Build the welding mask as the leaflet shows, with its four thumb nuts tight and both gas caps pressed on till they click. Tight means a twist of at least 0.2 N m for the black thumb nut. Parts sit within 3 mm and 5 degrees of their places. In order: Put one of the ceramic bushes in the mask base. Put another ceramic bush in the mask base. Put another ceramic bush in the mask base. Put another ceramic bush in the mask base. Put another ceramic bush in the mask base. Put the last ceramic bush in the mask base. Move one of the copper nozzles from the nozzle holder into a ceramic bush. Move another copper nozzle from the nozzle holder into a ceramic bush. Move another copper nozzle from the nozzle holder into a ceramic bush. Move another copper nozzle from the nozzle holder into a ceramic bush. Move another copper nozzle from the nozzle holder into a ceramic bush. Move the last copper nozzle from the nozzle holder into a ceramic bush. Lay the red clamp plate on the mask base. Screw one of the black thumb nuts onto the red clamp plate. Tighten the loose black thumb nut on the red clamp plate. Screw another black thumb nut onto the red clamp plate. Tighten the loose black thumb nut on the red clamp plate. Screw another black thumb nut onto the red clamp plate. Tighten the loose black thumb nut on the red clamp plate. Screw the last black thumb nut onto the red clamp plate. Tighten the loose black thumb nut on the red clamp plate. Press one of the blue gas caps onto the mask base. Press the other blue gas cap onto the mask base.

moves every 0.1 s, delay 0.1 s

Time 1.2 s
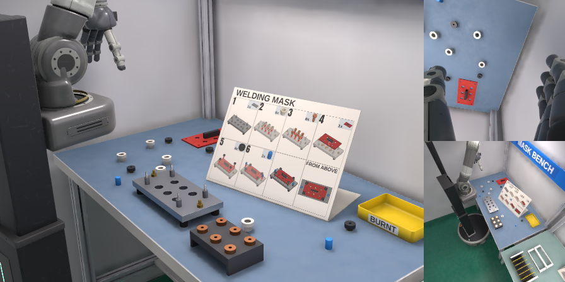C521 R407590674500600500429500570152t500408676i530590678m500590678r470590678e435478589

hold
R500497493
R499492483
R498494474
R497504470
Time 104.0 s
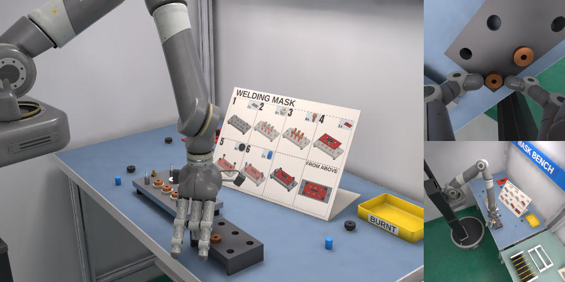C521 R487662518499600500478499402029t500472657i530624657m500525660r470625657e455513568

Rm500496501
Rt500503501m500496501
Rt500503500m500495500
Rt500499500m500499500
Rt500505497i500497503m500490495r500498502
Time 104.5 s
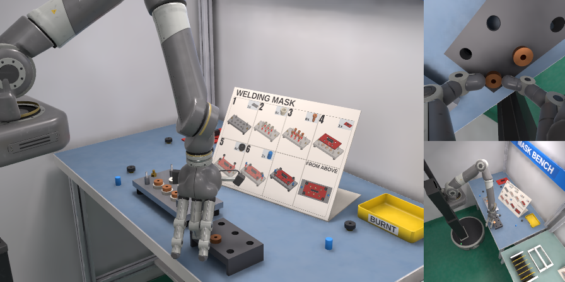C521 R487661518500600500478500402022t500475658i530624657m500521660r470625657e455512567

Rt500512494i500493506m500480489r500495505
Rt500517491m500473483r500492507
R500499500i500492506m500475485r500492507
R499489500t500517492i500492506m500474485r500492506
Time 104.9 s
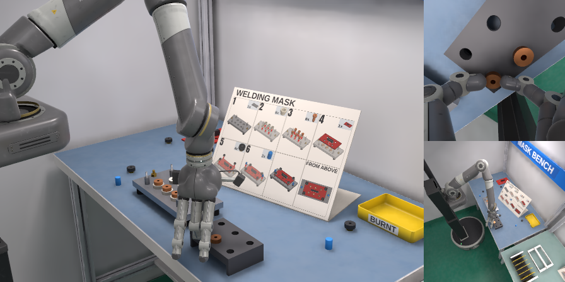C521 R487662518500600500478500402019t500476656i530618663m500518659r470619662e455513567

R499478500i500492506r500492506
R500471500i500492505m500473484r500493505
R500469502500499500500i500492505r500493505e482483509
R499469511500497501500i500492505r500496503
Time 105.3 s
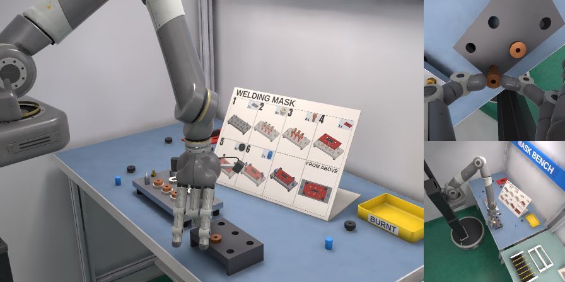C521 R487652518501600500478500402019t500477657i530608669m500519659r470610669e451507568

R498471522500494501500i500492505r500498501
R497481535500493500500
R496492546500492500500
R496498550500492501500
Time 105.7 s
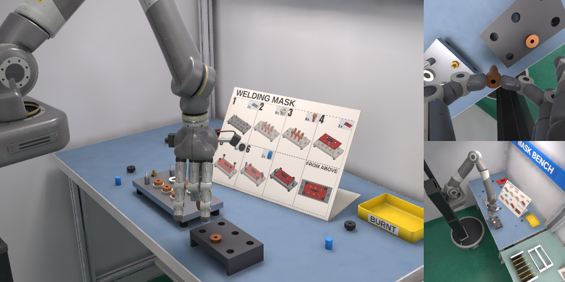C521 R485642530501600500487500401019t500477657i530600674m500519660r470603673e439499574

R496500551501492501500
R496500550501492500500
R495500549501492500500
R495502550501492500500
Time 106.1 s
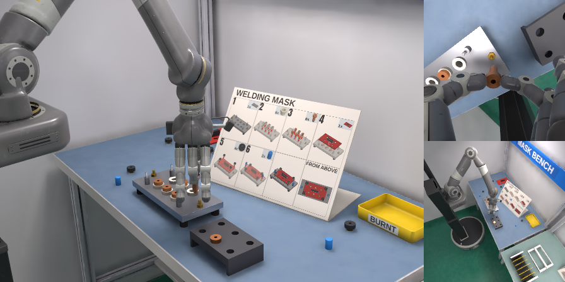C521 R482641552500600500499500400019t500477657i530599675m500519660r470602674e428497584

R496506546501493500500
R497513532500494500500
R498518517500495500500
R500512506
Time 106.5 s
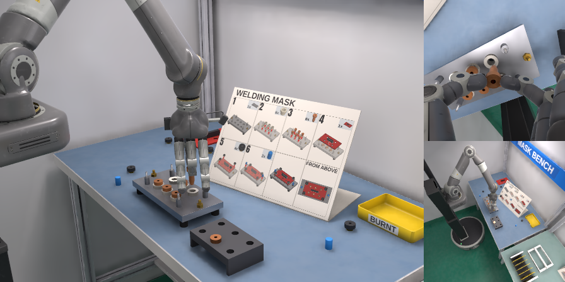C521 R479646569500600500510500400019t500477657i530599675m500519660r470602674e422499592

hold
hold
hold
R500504499501500500500
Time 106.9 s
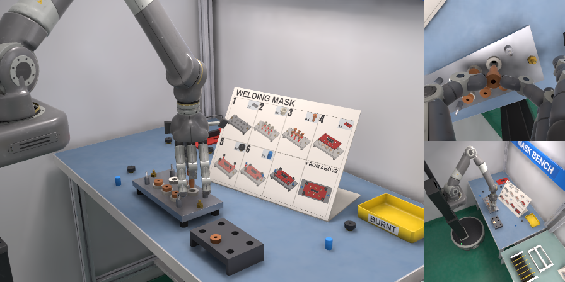C521 R479648570500600500511500401019t500477657i530599675m500519660r470602674e423500593

R500507499502500499500
R500507499
R500507500
R500510500
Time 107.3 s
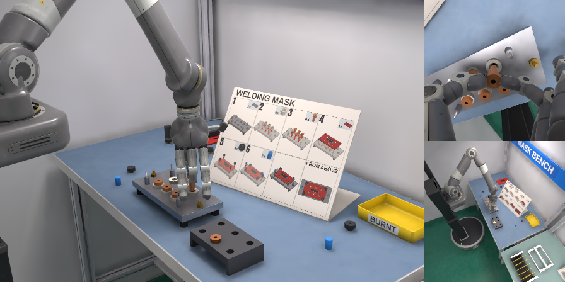C521 R480650570501600502511502401019t500477657i530599675m500519660r470602674e426501591

R500514500
R500515500
R500513500
R500508500
